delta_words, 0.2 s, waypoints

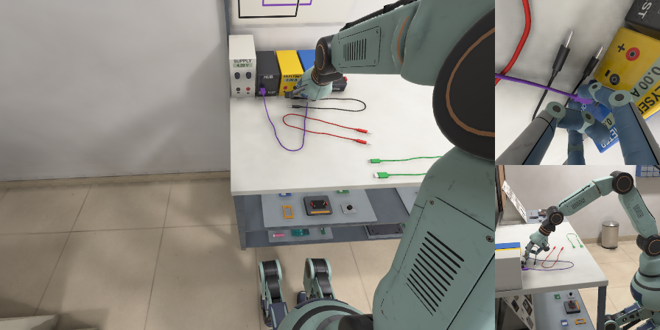R 206 426 560, 6 84 55, 10 -55 83, 18, tips 0 28 100, 11 2 144, -11 2 144. Base. Camera 451, 0 84 55, 100 0 0

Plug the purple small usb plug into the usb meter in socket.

R right 2 up 2 tipnear 1 ccw 3 close 15t500500500i486499493m514499493 B500500500
